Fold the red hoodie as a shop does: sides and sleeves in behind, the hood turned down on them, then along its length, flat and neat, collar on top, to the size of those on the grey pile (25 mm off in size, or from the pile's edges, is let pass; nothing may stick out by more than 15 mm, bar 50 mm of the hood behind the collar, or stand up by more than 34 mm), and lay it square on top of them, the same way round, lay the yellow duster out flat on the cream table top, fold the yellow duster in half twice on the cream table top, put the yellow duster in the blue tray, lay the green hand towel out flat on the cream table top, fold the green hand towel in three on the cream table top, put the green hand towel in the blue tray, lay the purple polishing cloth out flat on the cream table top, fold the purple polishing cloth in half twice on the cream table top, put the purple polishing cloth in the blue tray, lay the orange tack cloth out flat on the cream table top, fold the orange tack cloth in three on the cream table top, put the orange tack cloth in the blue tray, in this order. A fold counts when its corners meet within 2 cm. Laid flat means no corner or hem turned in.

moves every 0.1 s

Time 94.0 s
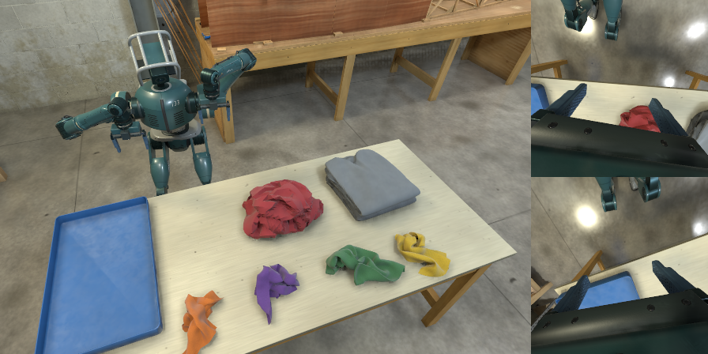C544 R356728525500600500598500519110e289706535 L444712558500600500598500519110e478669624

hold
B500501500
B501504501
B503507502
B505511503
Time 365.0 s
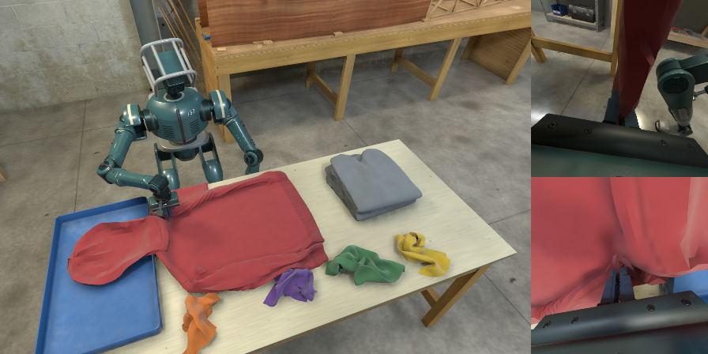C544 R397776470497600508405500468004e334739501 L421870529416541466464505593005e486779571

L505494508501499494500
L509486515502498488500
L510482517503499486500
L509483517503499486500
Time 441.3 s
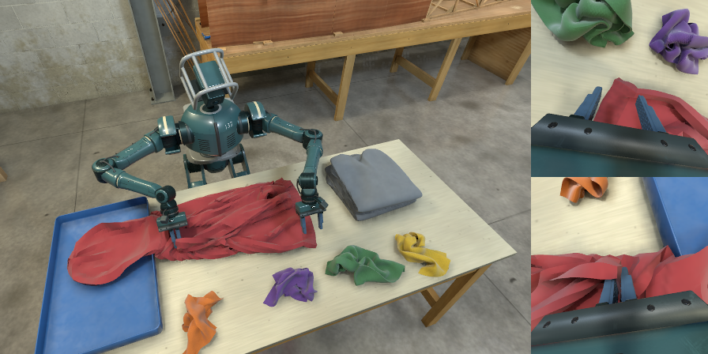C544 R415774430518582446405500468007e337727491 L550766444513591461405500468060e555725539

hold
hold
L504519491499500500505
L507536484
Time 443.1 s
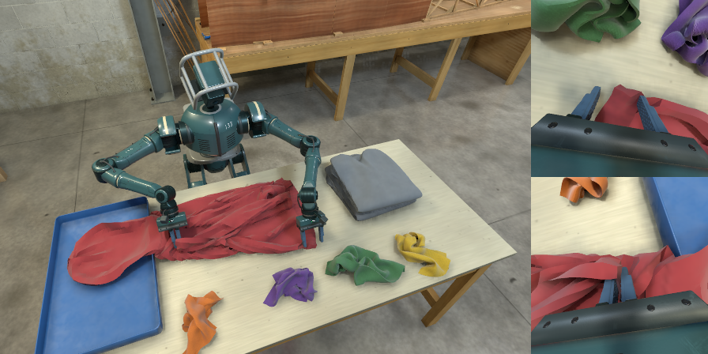C544 R415774430518582446405500468007e337727491 L551783440514590459405500468065e553733537

L500503500501500500483
hold
L501503500
hold
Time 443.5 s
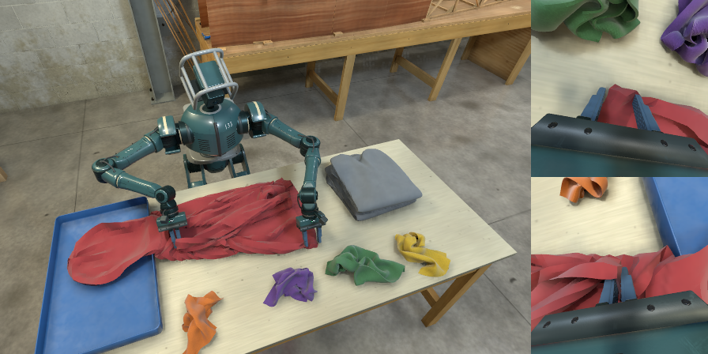C544 R415774430518582446405500468007e337727491 L551783439513591460405499468049e553733536

hold
L501504500
L501504500500499499490
L502504500500499499490
L502504500501500500490
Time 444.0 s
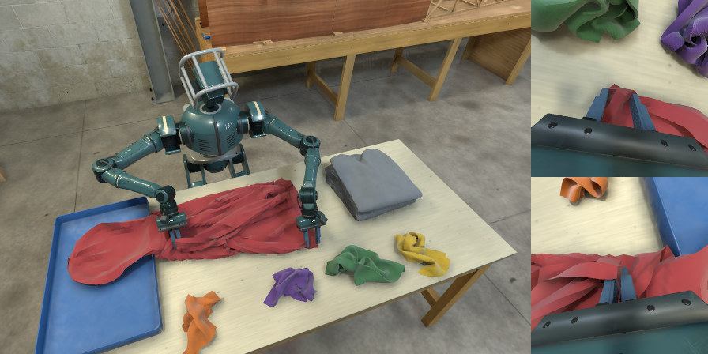C544 R415774430518582446405500468007e337727491 L551783439513590459405499468038e553733536

L502504501501500500490
hold
hold
L502504501501500499490
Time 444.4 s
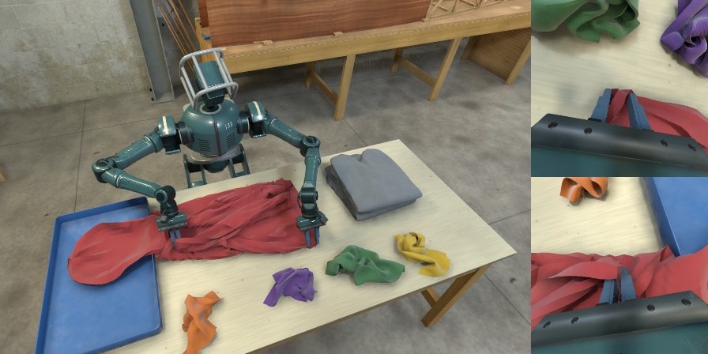C544 R415774430518582446405500468007e337727491 L551783439513590459405499468026e553733536

L502504501501500499490
L502505501501500499493
hold
L502504501
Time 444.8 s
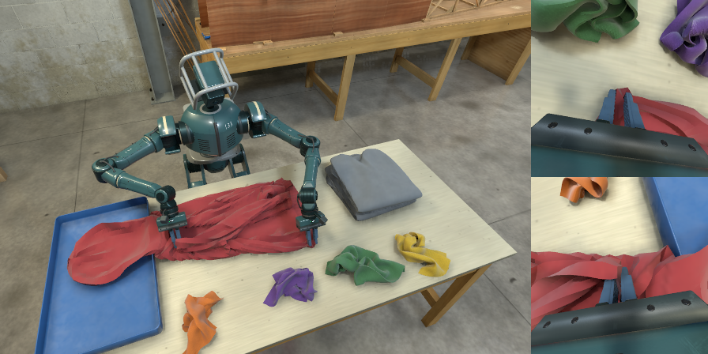C544 R415774430518582446405500468007e337727491 L551783439513590459405499468016e553733536

hold
L503505501501499500492
L503505501501499500492
L502504501
L502504501501500499500
hold
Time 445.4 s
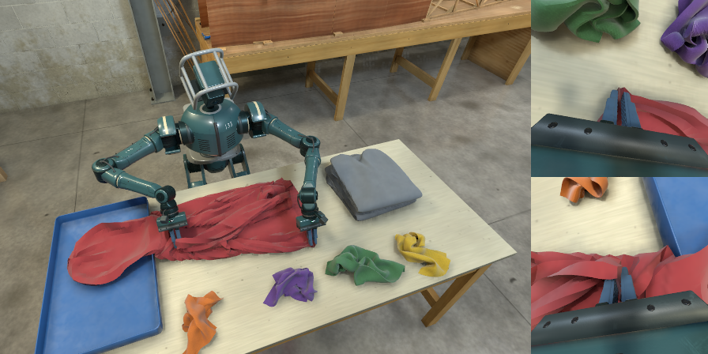C544 R415774430518582446405500468007e337727491 L551783439513590459405499468009e553733536

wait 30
L502505500
hold
L501504501
hold
hold
hold
hold
L502505501
hold
hold
hold
L501504501
hold
hold
L502505501
hold
hold
L503497503
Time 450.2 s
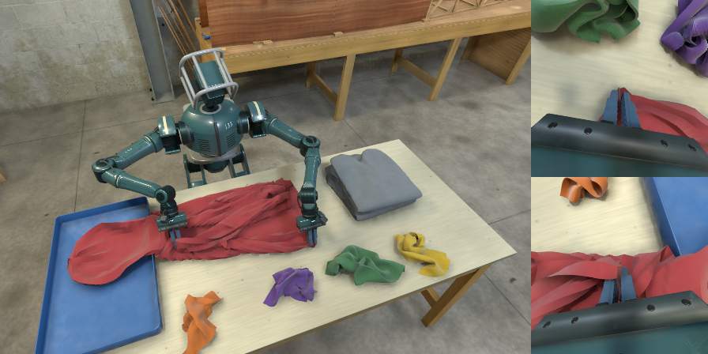C544 R415774430518582446405500468007e337727491 L551783439513590459405500468008e553733536

L504490505500500499500
L504484505498500499500
L503481505
L503482505499499499500
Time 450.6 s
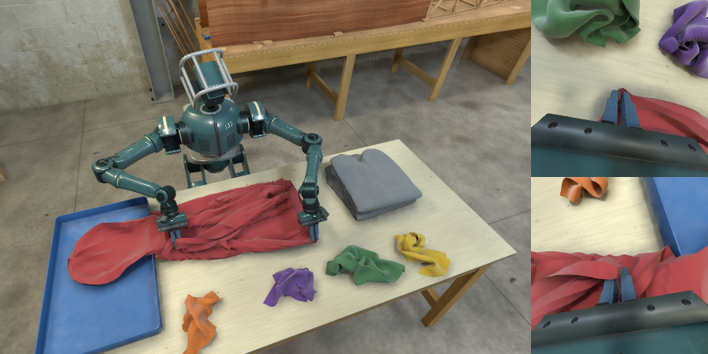C544 R415774430518582446405500468007e337727491 L553777441514590458405500468008e555730539

L502484506498500499500
L501487511497500499500
L499491516496500498500
L498494518495500498500
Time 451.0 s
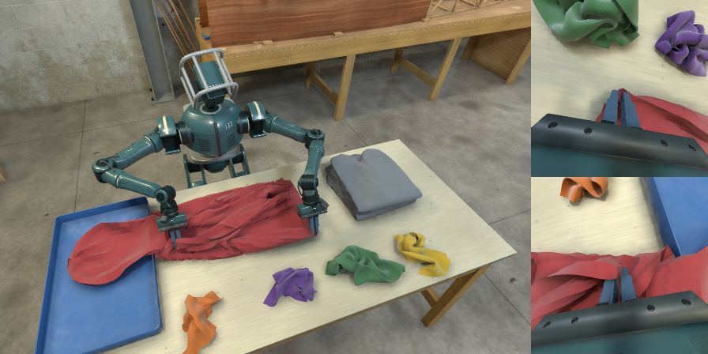C544 R415774430518582446405500468007e337727491 L552771446516587454405500468008e559728545

L497495518495500498500
L497495518495500498500
L497496518495500499500
L496502518494501502500
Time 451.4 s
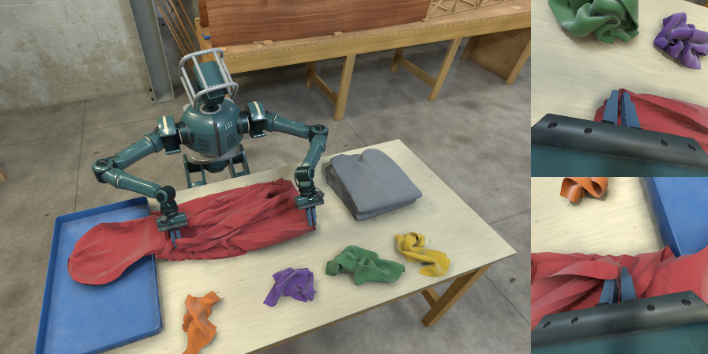C544 R415774430518582446405500468007e337727491 L551768454518583447405500468008e564729555

L495510519492502505500
L495513519491502506500
L495512519492502506500
L495512518492503506500
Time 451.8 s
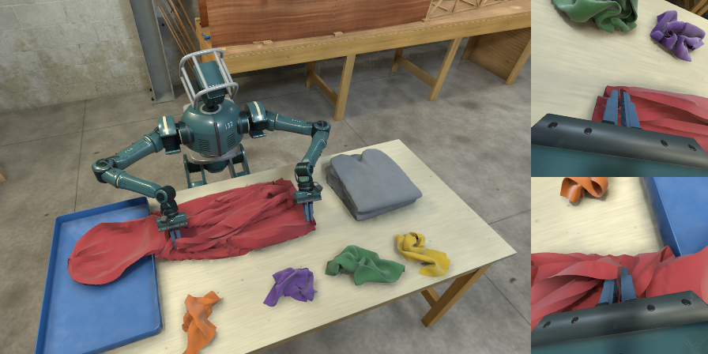C544 R415774430518582446405500468007e337727491 L549773462510576436405489471007e569733568

L495512516492503505500
L497508510495502503500
L499503504
hold
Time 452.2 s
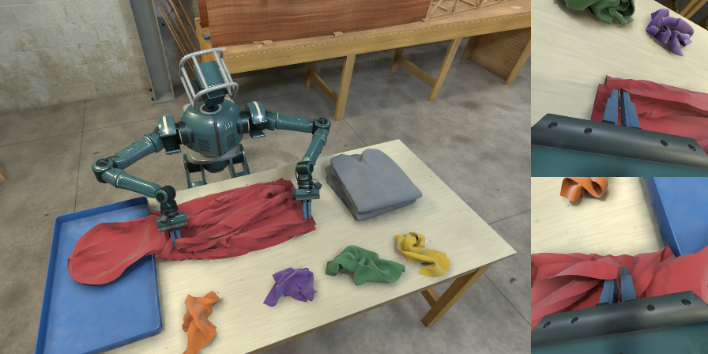C544 R415775430518582446405500468007e337727491 L547776467504571430405482475007e570734576

hold
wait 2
R499500500500500500523
hold
R500500500
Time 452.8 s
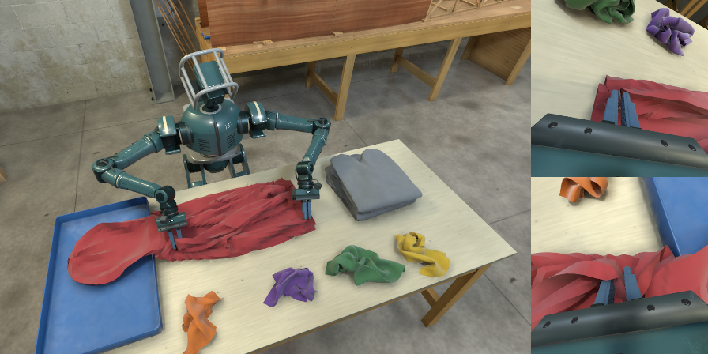C544 R415774430518582446405500468021e336727491 L547776467504572430405482475007e570734576

hold
hold
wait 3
R499497501
R495484506
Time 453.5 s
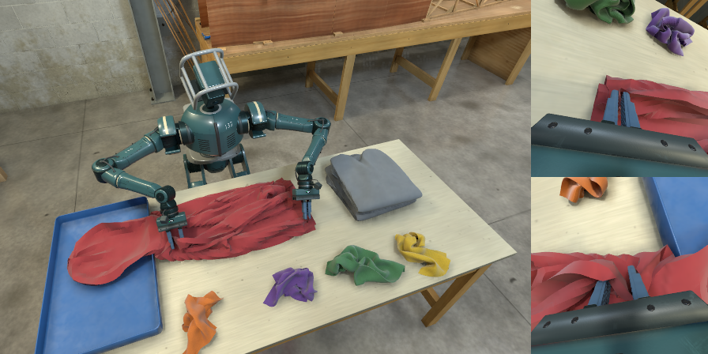C544 R415774430518582446405500468030e336727491 L547776467505572430405482475007e570734576

R491469512
R489461515
R493463515500499501520
R508477511501493502500
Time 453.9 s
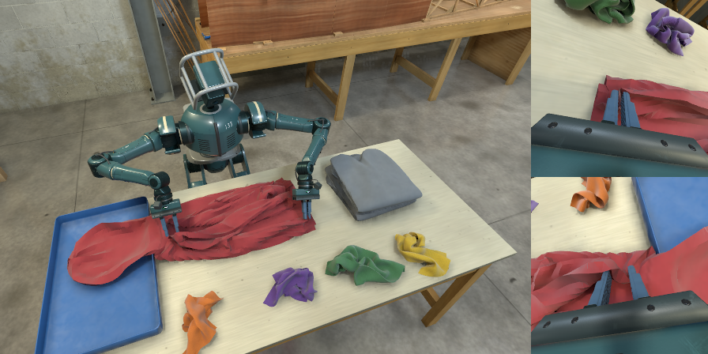C544 R411759436518582445405499468032e332723495 L547776467504571430405482475007e570734576

R523492507502487504500 L500500501
R530499506502484505500 L500501502
R531499508501483505500 L500500502
R531499508501483505500 L499500503
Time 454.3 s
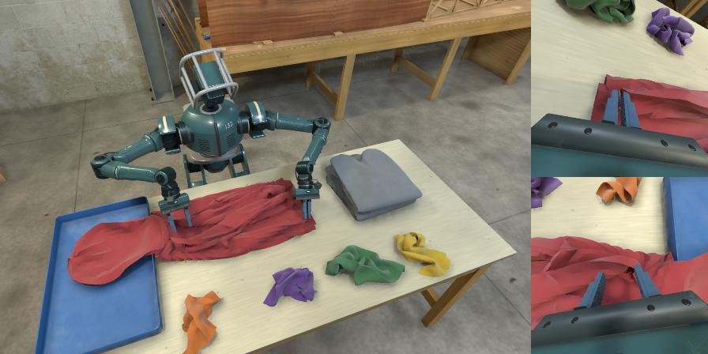C544 R422757440524585452416494447050e339721490 L547777468505572430405482475007e570734576

R530500507501484505500e520493487 L499500503
R531501507501484505500 L499500502
R531501507502484504500 L499500502
R530501507502484504500
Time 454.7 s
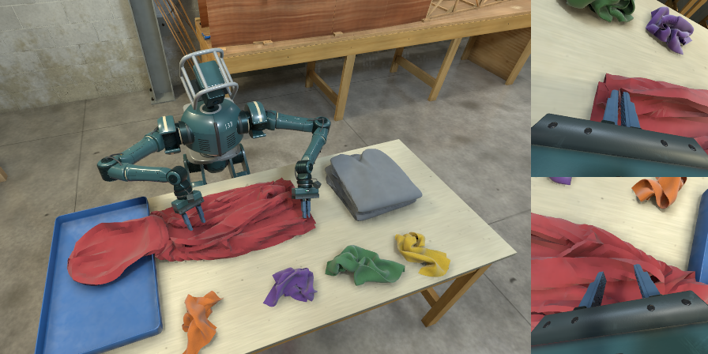C544 R436757443529588461432490427050e349719484 L546776469505571430405482475007e571734577

R530500507501484505500 L500500502
R530500507501484505500 L500500502
R530500507501484504500 L500500502
R529500507502483504500 L499500502
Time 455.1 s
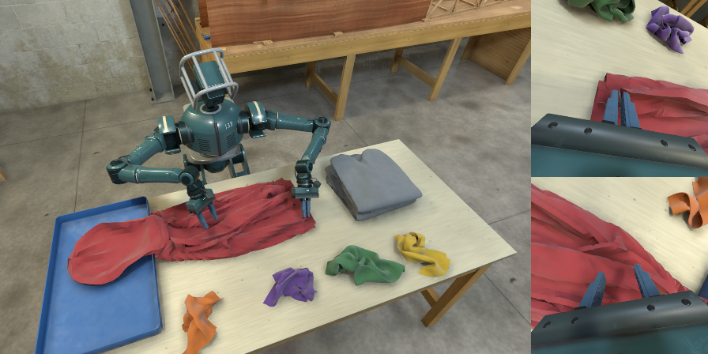C544 R449757446531590470453487413050e360718479 L546776469505571430405482475007e571734578

R528499507502483505500 L499500503500499500500
R528499507501484505500
R528499507501484505500e529494495 L500500502
R528500507501484505500 L500500502
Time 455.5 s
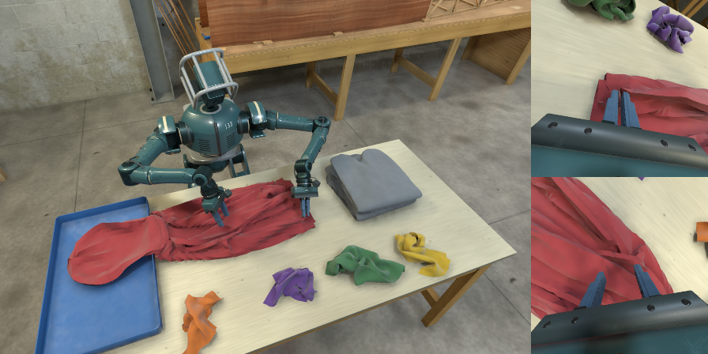C544 R462757450530593480478486403050e373716476 L546776470505571430405482475007e571734579

R529500508501484504500 L499500502
R529500508502484504500 L499500502
R529499507501484505500 L499500502
R529499507501484505500 L500499502
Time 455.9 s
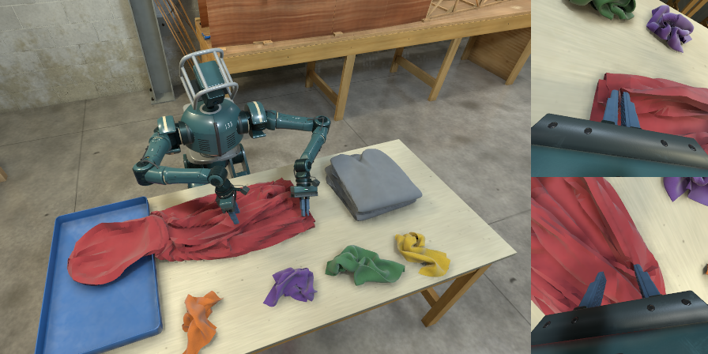C544 R473757453527596488501488401050e388715476 L546776471505571430405482475007e571734579

R528498507501484504500 L500499503
R528499507501484504500
R526500506501485504500 L499500502
R517500504501491503500
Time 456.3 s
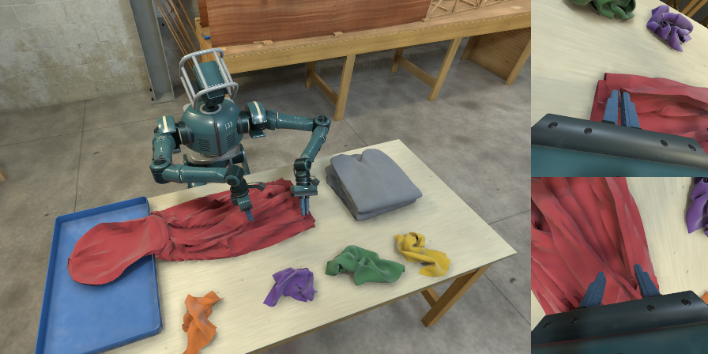C544 R487756456521598497529491405050e404715478 L545776472505571430405482475007e571734580

R506500501500497501500
hold
hold
hold
hold
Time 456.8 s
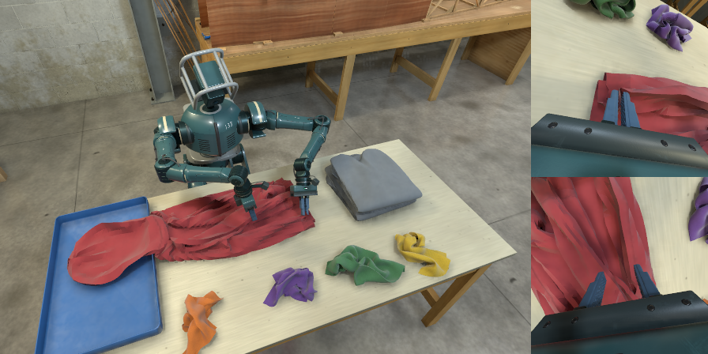C544 R489756457521598498531491405050e406715479 L545776472505571430405482475007e571734580

hold
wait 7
R502511493500500500510
R505522485
R505526483
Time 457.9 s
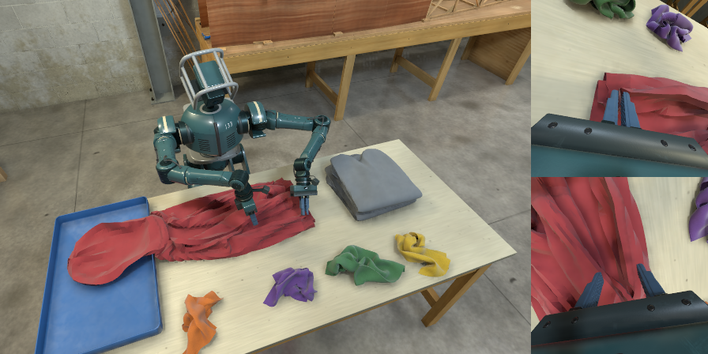C544 R490761453521598498531491405060e408717479 L545776472505571430405482475007e571734580

R504525486500501499500
R502523492500501499500
R500522496
R500522499
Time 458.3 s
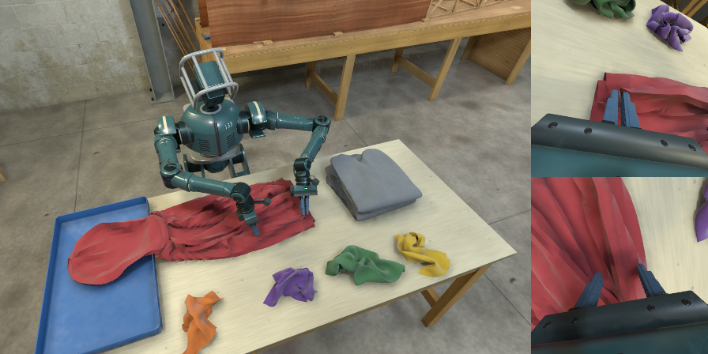C544 R491772449521598498530491405060e410723479 L545776472505571430405482475007e571734580

R500520499
R499512500
hold
R500500500
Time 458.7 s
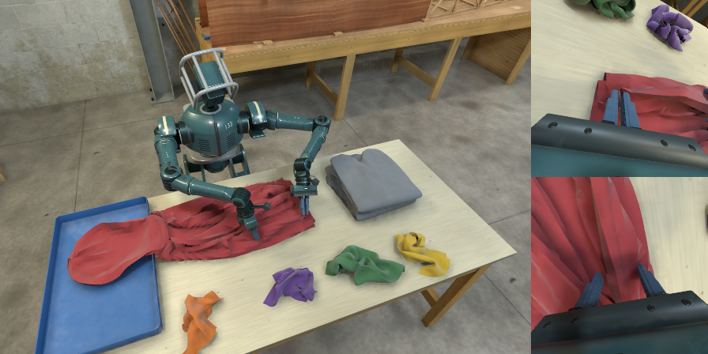C544 R491777449521598498530491405060e409726478 L545776472505571430405482475007e571734580

R500500500500500500460
R500500500500500500460
R500500500500500500460
R500500500500500500460
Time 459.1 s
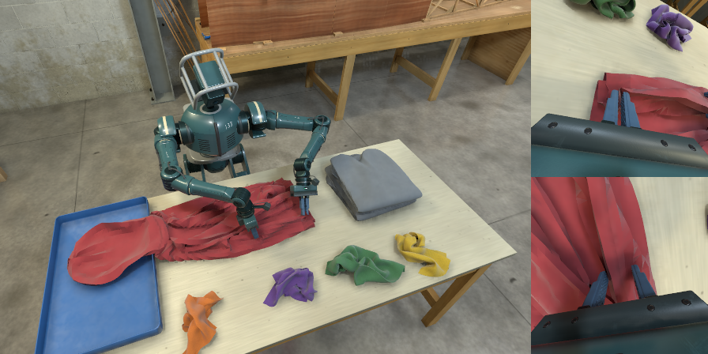C544 R491777449521598498530491405038e409726478 L545776472505571430405482475007e571734580

R500500500500500500462
hold
hold
hold
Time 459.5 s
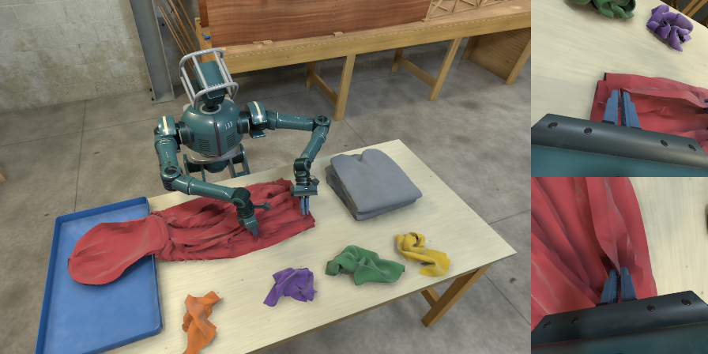C544 R491777449521598498530491405005e409726478 L545776472505571430405482475007e571734580

hold
hold
R500499500
R500495503497500499500
R500489506493501499500
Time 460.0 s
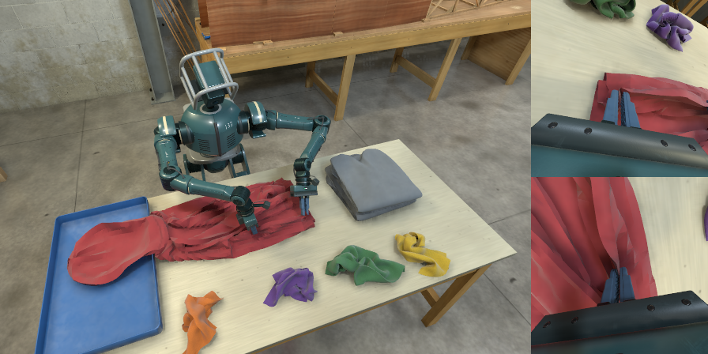C544 R490776450522597494530488405004e408725478 L545776472505571430405482475007e571734580

R499487508492501498500
R498489508492501498500
R497496509491501498500
R496502511490501498500
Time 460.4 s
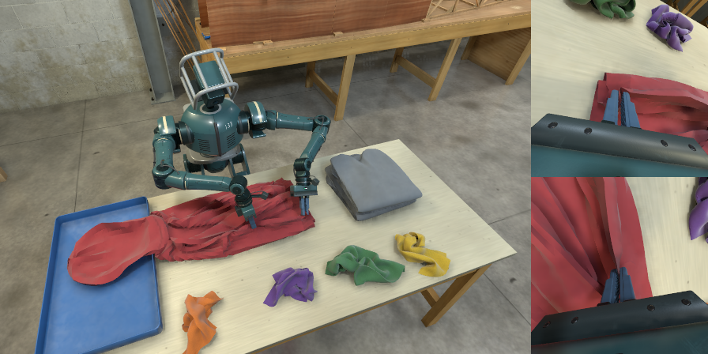C544 R490772453525595483528476407004e402721477 L545776472505571430405482475007e571734580

R496505513490500497500
R497505513491500497500
R497506512491501497500
R497506511491501498500
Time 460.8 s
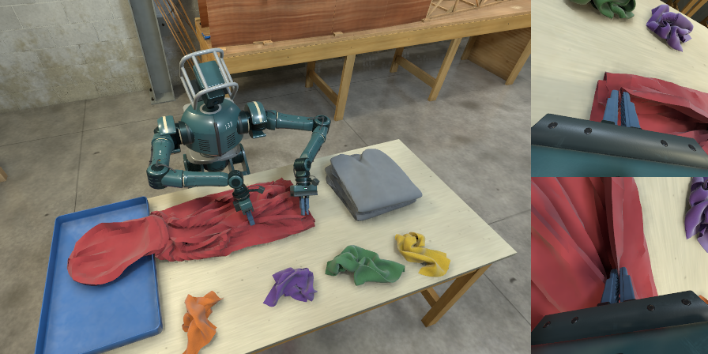C544 R488775460529590467525460412004e397720476 L545776472505571430405482475007e571734580

R498503507494501499500
R500501503
hold
hold
hold
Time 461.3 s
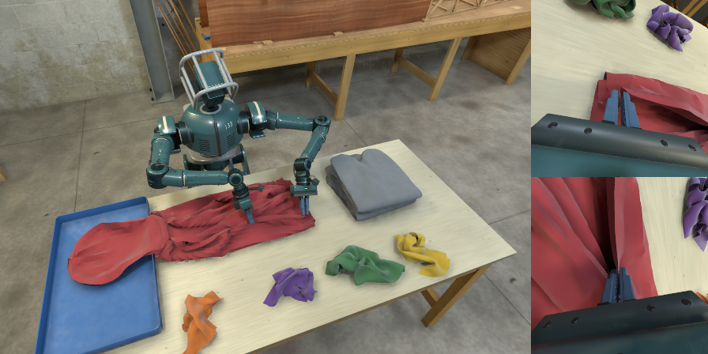C544 R487775461529589464525456413004e397720476 L545776472505571430405482475007e571734580

L500503503
L501505506499500500518
L501504505
R500500500499500499500
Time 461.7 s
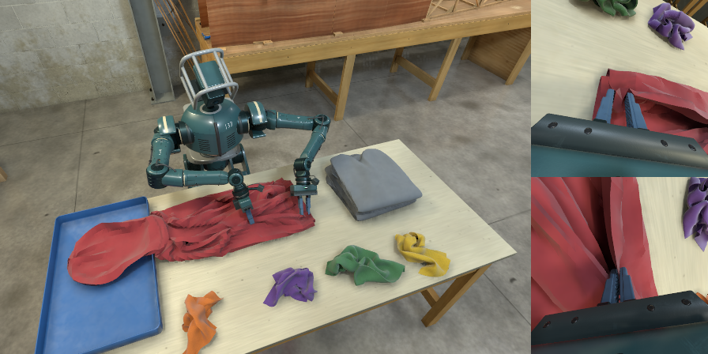C544 R487775461529588464525456413004e397720476 L546778474505571430405482475025e571734582

hold
R500500500500500500500
hold
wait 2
L500499501
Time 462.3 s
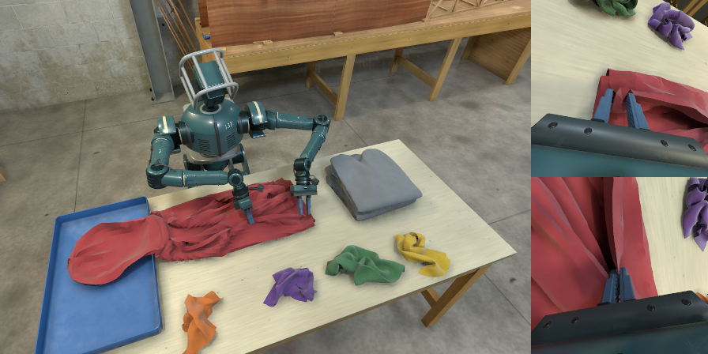C544 R487775461530588464524456413004e396720476 L545778474505571430405482475025e571734582

L500493506
L500486512
L501483514
L501484513
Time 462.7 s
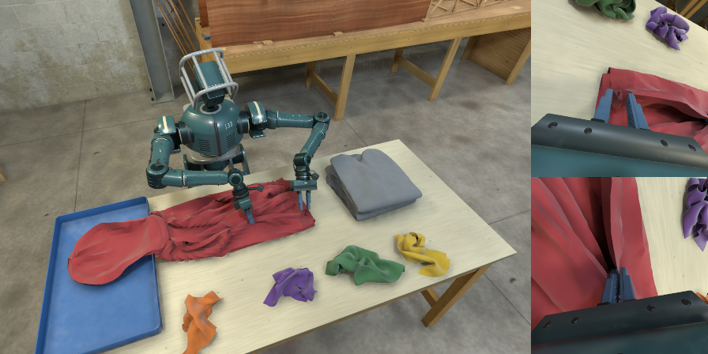C544 R487775461530588464524456414004e396720476 L545773478505571430405482475025e571733586

L501484512
L502482512502500500515
L507478513507500501500
L513475515512500501500
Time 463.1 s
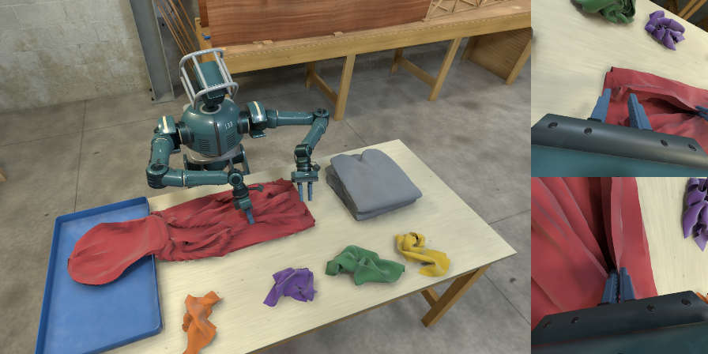C544 R487775461530588464524456414004e396720476 L547764484505574433405483474035e571730591

L514473515514501501500
L513471515515501501500
L514471516515500501500
L514473515514500501500
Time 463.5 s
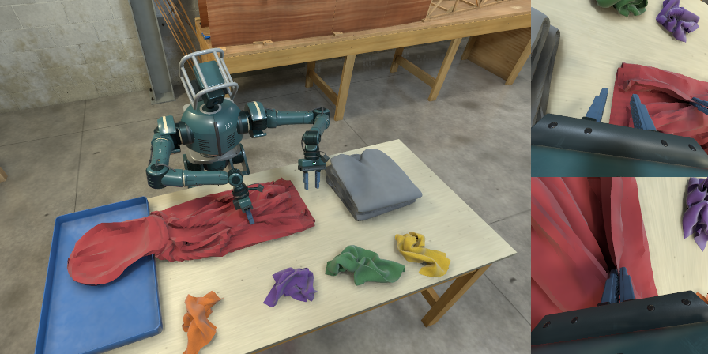C544 R487775461530588464524456414004e396720476 L553751491503587451405487471040e571727587

L508484509509501500500
L502495503
hold
hold
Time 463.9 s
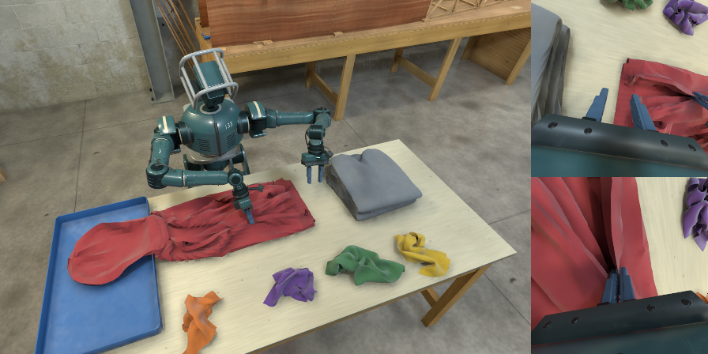C544 R487775461530588464524456414004e396720476 L555747494502591458405489471040e571725585

R500500500500500500521
hold
hold
hold
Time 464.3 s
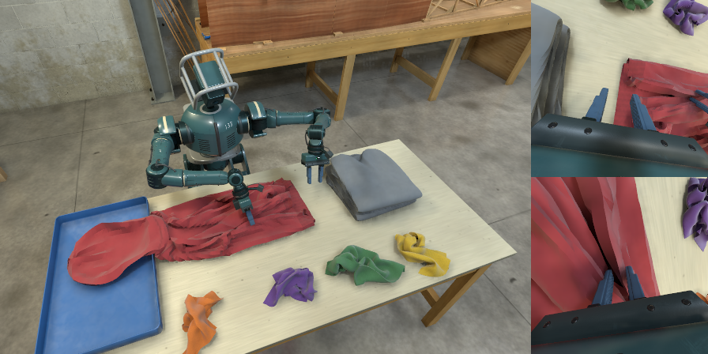C544 R487775461530588464524456413023e396720476 L555747494502591458405489471040e571725585

hold
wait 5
R497492502
R493478508
R490469513e491479503
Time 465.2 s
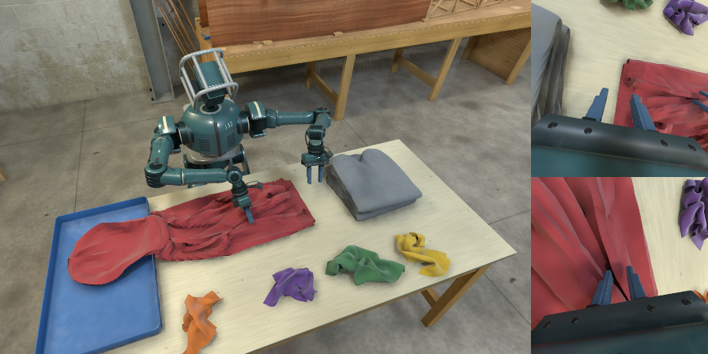C544 R486771462530588464525456414025e395718476 L555747493502591458405489471040e571725585

R489466514 Le500497502
R482471508501503501530
R469479496502508501500
R460486489504511501500
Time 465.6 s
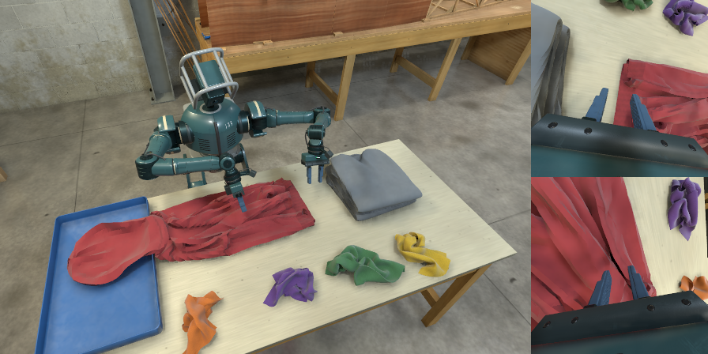C544 R477758465527589463520457412035e387709477 L555747494502590457405489471040e571724585

R458488488504512501500
R458488488504513501500
R458488489504513501500
R458487489504512501500
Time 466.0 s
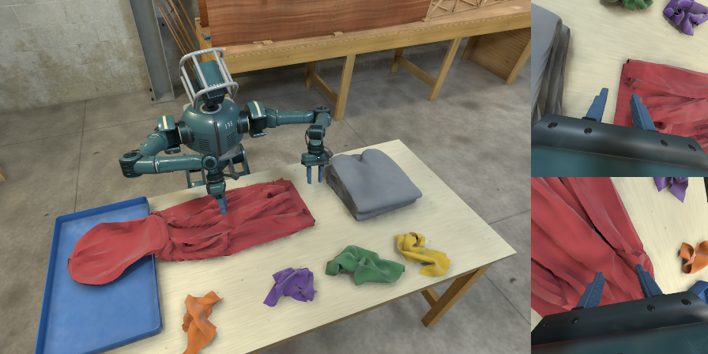C544 R458753460519591464502463407055e372707478 L555747493502591458405489471040e571725585

R458486488503512501500
R458487488503513501500
R458488488504513501500
R457488488504512501500
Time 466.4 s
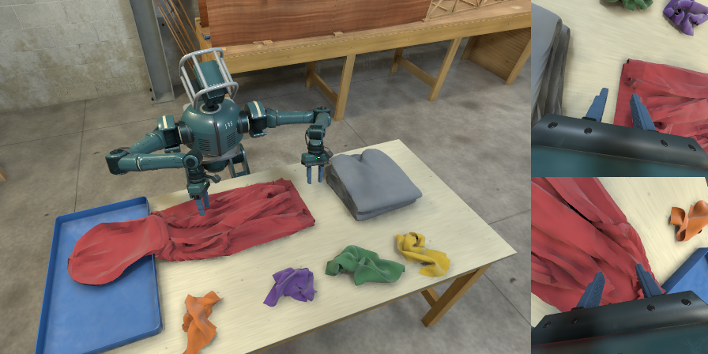C544 R439747454512593466485468406055e359707482 L555747493502591458405489471040e571725585

R457488488504512501500
R458487488504513501500
R458486489504512501500
R458487489504512502500
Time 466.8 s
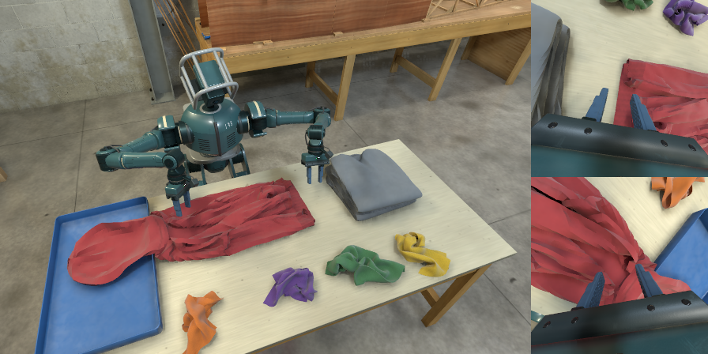C544 R420741448505595471468474409055e348707487 L555747493502591458405489471040e571725585

R458488489503513502500e483497512
R459493489502512500500
R456501489500511499500
R455508489498511499500
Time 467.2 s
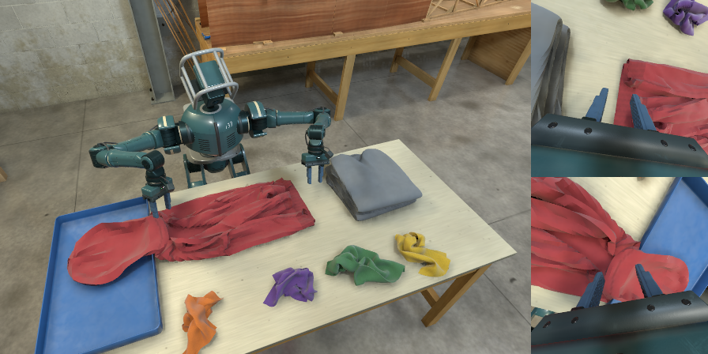C544 R401738443499596473451476416055e339709492 L555747494502591458405489471040e571725585

R456509490498511498500
R455508490498511498500
R454509490498511498500
R455509490498511498500
